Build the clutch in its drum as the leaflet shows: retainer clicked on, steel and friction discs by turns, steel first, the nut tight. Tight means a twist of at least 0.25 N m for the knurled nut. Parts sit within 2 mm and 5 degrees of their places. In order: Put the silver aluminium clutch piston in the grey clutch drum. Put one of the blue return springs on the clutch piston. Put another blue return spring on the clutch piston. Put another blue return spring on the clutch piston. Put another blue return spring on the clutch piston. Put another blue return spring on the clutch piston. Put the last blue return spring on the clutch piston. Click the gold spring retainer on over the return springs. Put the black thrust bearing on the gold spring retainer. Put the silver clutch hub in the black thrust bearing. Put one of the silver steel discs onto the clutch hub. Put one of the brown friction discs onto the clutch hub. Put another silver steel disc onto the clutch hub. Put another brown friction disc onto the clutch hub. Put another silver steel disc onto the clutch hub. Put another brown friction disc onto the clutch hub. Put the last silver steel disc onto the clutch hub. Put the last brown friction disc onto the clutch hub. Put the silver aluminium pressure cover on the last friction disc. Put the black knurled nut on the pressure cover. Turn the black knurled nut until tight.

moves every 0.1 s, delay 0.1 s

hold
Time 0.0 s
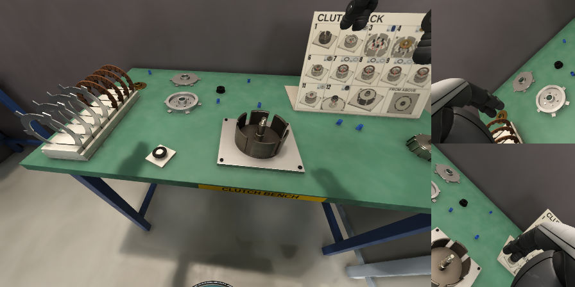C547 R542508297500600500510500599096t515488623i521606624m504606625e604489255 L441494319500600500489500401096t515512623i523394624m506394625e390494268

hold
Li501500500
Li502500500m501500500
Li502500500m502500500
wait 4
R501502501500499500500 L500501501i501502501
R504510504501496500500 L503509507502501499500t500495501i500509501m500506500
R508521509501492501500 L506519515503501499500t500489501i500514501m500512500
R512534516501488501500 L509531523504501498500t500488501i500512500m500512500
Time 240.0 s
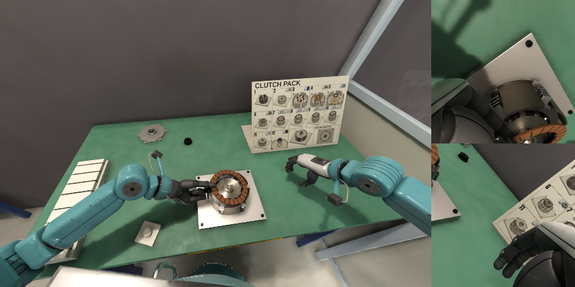C547 R571619320495599511458488590040t515519624i523574625m507574625e625575234 L497612307598502521499401516000t515460624i517447625m507455563e396598254

L499506501
L500503500500501500500
hold
hold
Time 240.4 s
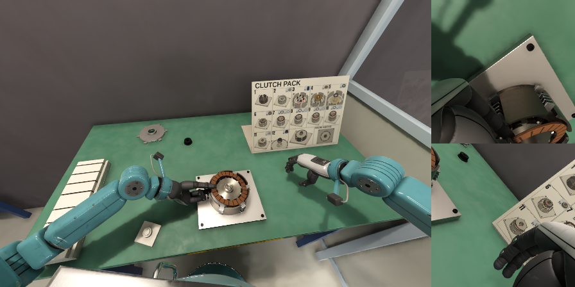C547 R571619320495599511458488590040t515519624i523574625m507574625e625575234 L497614307598502519499401516000t516460625i517447625m507455563e396598254

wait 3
L500500499
hold
hold
L500499499t502490496i501508497
L500498499t501497499i500503499
L500498499t500501500i500499500
L499497499t500501500i500499500
L498498499500501501500t500501500i500498500
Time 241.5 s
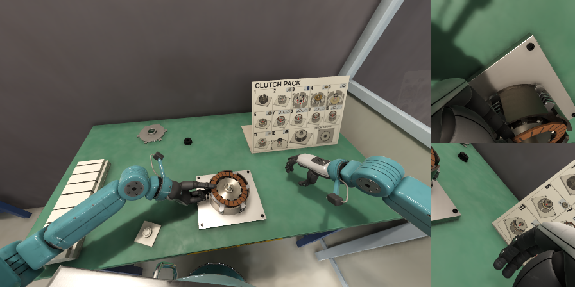C547 R571619320495599511458488590040t515519624i523574625m507574625e625575234 L497614307598502519499401516000t515462625i517446625m507455563e396598254

L495498499501502502500t501502500i500497500
L486499498503503506500t500506500i499493500m500500502
L477499498505504510500t500509500i498487500
L476495499505504509500i498488500m500501507
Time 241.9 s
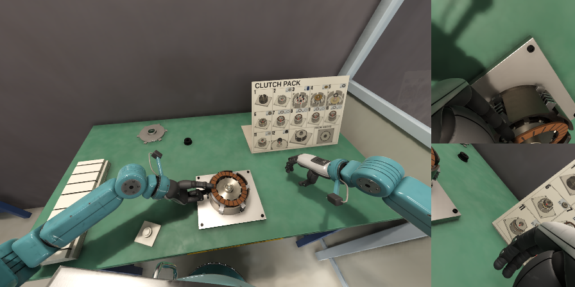C547 R571619320495599511458488590040t515519624i523574625m507574625e624575234 L494614306598505517503401514001t515465625i517443625m507455563e394596255

L480493498503503506500i499495500m500501504
L488495499i500501500m500502505
Lm500501504
hold
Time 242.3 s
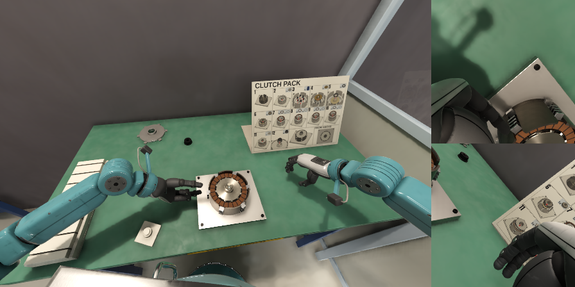C547 R571619320495599511458488590040t515519624i523574625m507574625e625575234 L486612306598514513513401509012t515472625i515433625m507457569e388590255

hold
Lm500499502
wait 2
L499500501
hold
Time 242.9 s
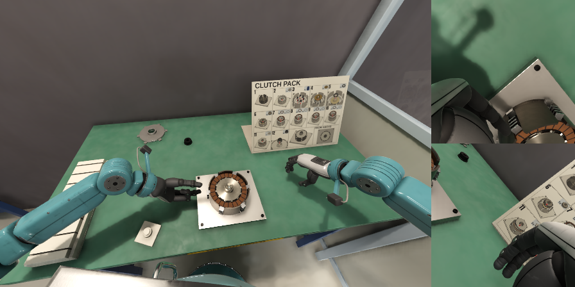C547 R571619320495599511458488590040t515519624i523574625m507574625e625575234 L486612306598514513513401509011t515472625i515435625m507457574e387590255

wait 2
Lt500501500i500498501
Lt500509501i499488502
Lt500523502i499474502
Lt500533499i500468498
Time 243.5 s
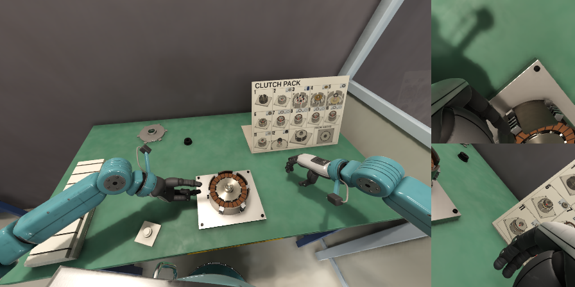C547 R571619320495599511458488590040t515519624i523574625m507574625e624575234 L485612306598514513513401509016t515475625i515431626m507457574e387590255

Lt500530497i501474496
hold
hold
Li500497499
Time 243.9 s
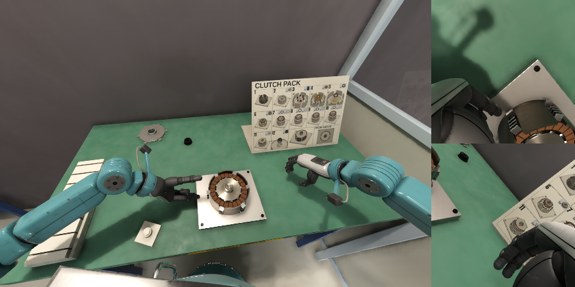C547 R571619320495599511458488590040t515519624i523574625m507574625e624575234 L485612306598514513513401509067t515510624i515397625m507457574e387590255

hold
L496500505501502502500t500491501i500506501
L489502515503505505500t500485501i500511501
L482503526506508508500t500486499i500512501
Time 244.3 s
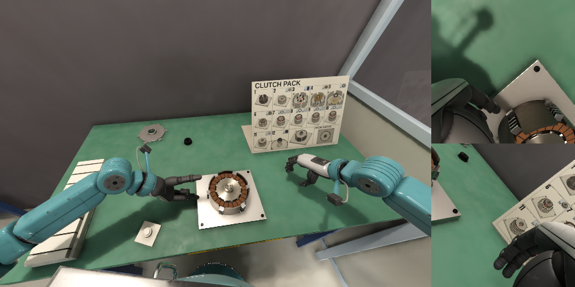C547 R571619320495599511458488590040t515519624i523574625m507574625e624575234 L485612306598515512514401508068t515509624i515397624m507457574e387589256

L476504533507511510500t500489493i500512494
L474504537508513512500t500489487i500513487
L473503537509514513500t501490490i500509491
L475502536509513513500t500494499i500506498m500500499
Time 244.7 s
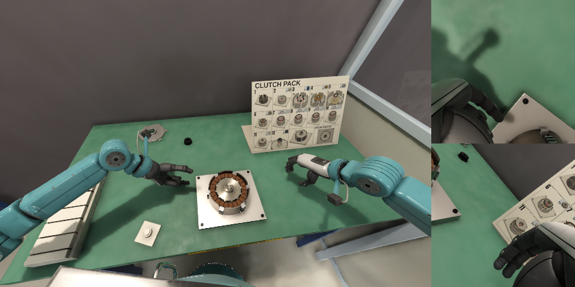C547 R571619320495599511458488590040t515519624i523574625m507574625e625575234 L476614319596528500528404496039t515491618i515416619m507457574e387585265

L475502535509513513500t500499496i500501495m499500501
L476502533509513513500t500497496i500502499m499500500
L477501532509512513500t500493494i501506498m500500498
L477500532510512513500t500501499i500499500m500500501
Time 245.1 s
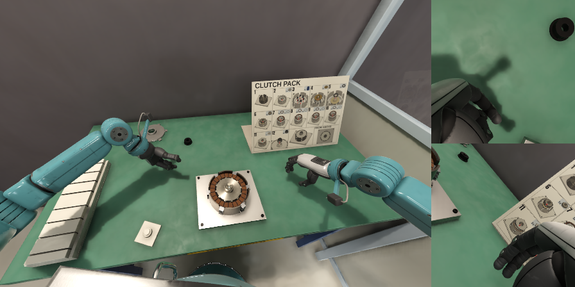C547 R571619320495599511458488590040t515519624i523574625m507574625e624575234 L465615333588545486542412477031t516485611i515421612m506457574e390581275

L477499532510512513500t500499501i500502498m500500499
L478499530510513513500t500504499i499496497m500500501
L479499530509512513500t499500500i500500499
L479499530510512513500t500495498i501505499m500500498
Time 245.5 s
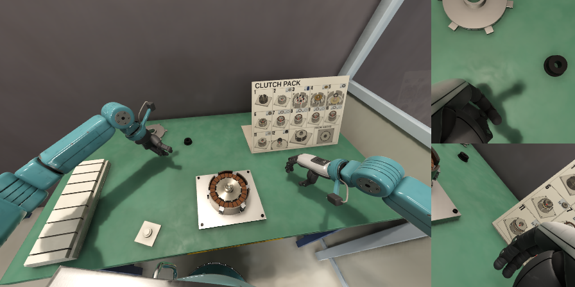C547 R571619320495599511458488590040t515519624i523574625m507574625e624575234 L455616346575563479551425457028t516483610i516423611m506457573e393576283

L479500529510512513500t500502499i500499498m500500501
L479500528510512513500
L480501528510512513500
L481502528510512513500
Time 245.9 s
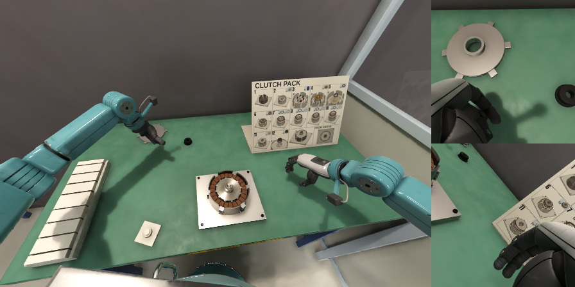C547 R571619320495599511458488590040t515519624i523574625m507574625e624575234 L446616358558578477553442438029t515484608i516422609m506457574e397572289

L480503528510512513500
L480504528510512513500
L481505528511512513500
L481506528511511513500
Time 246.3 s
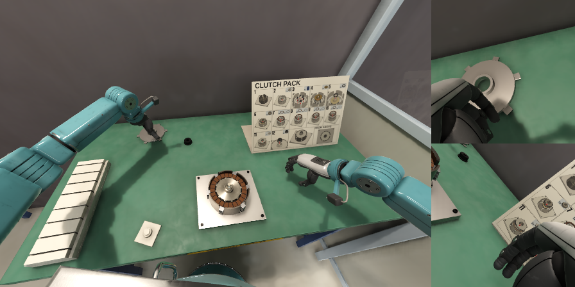C547 R571619320495599511458488590040t515519624i523574625m507574625e624575234 L437618370538590480550461422032t515486608i516421609m506457574e400569293

L480507527510511514500
L481508527510511514500
L481510527511512513500
L483511525510511512500
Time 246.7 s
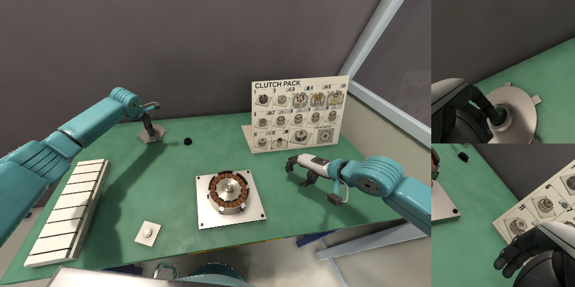C547 R571619320495599511458488590040t515519624i523574625m507574625e624575234 L428621382517598489541482411032t515486608i516421609m506457574e404568296

L485510521509509511500
L489507515506506508500
L495504507503503504500
hold
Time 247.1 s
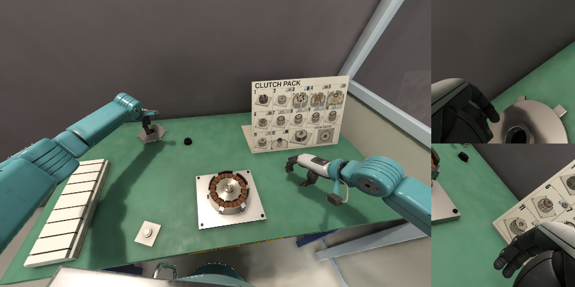C547 R571619320495599511458488590040t515519624i523574625m507574625e624575234 L421625391501600499530498405032t515486608i516421609m506457574e408568298

hold
hold
L500510502
L501519504
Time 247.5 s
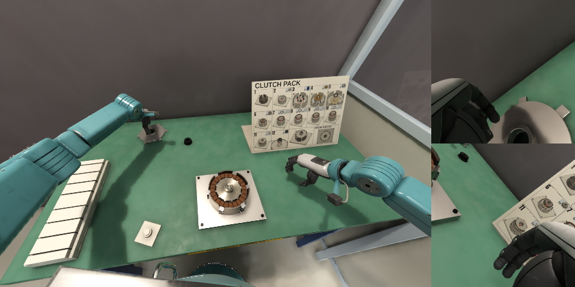C547 R571619320495599511458488590040t515519624i523574625m507574625e624575234 L420625392500600500529500404032t515486608i516421609m506457574e408568298

L501522503
L500518501
L500511500501500500500
L500505500
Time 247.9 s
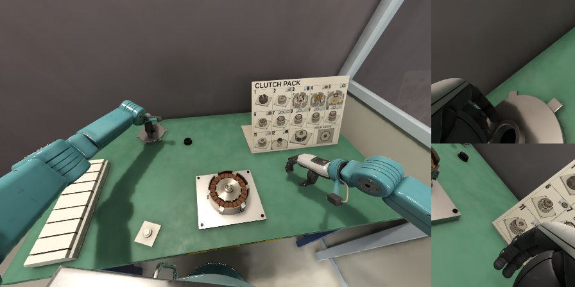C547 R571619320495599511458488590040t515519624i523574625m507574625e624575234 L421633393500600499529499404032t515486608i516421609m506457574e412571299

hold
hold
Lt501495499i501505499
hold
hold
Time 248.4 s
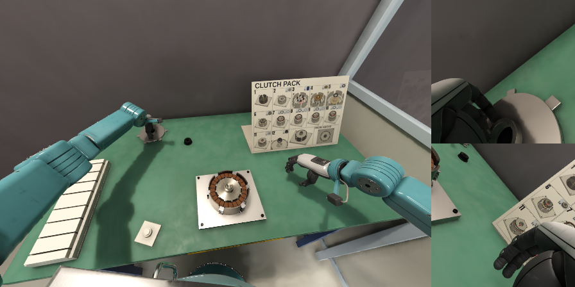C547 R571619320495599511458488590040t515519624i523574625m507574625e624575234 L421634393500600500529500404031t515485608i516422608m506457574e412571299

Lt501497499i500501500
Lt500499499i500502499
Lt500496499i500505499m500500498
Lt500493499i501508498m500500497
Lt500492499i501509498m500500497
L500495499500501500500t501492498m500500497
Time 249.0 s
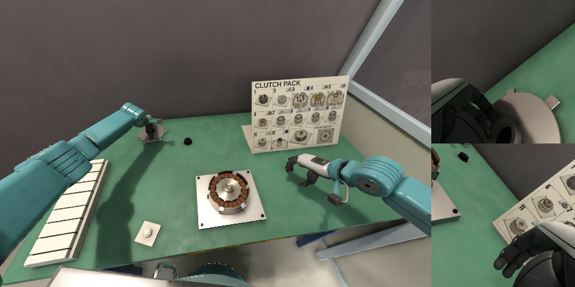C547 R571619320495599511458488590040t515519624i523574625m507574625e624575234 L421634393500600500529500404024t516480606i516426607m506457573e413571299

L501487499499502500500i501509498m500500497
L508479493499505500500m500500497e483492496
L520474482499510499500m500500497
L531476471498514499500
